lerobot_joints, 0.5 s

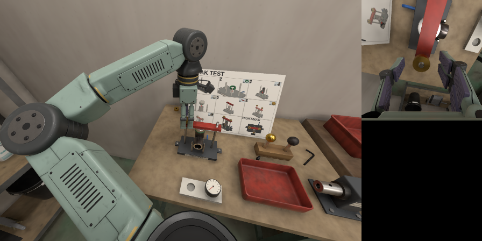R joints -72 109 63 112 61 107 27, 605 70 168, 0 1 -100, -97 -23 0, 64. Torso joints 605. Base. Head 11 41. Camera 238 17 482, 74 15 -66, 20 -98 0
{"j1.pos": -71.6, "j2.pos": 109.1, "j3.pos": 62.5, "j4.pos": 112.2, "j5.pos": 61.1, "j6.pos": 106.6, "j7.pos": 27.4, "grip.pos": 54, "t1.pos": 604.9, "forward.pos": 0.0, "left.pos": 0.0, "turn_left.pos": 0.0, "pan.pos": 11.4, "tilt.pos": 41.3}

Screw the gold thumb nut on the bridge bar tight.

{"j1.pos": -75.3, "j2.pos": 115.5, "j3.pos": 66.2, "j4.pos": 112.3, "j5.pos": 57.1, "j6.pos": 100.0, "j7.pos": -24.0, "grip.pos": 33, "t1.pos": 605.4, "forward.pos": 0.0, "left.pos": -0.1, "turn_left.pos": 0.0, "pan.pos": 11.4, "tilt.pos": 41.3}
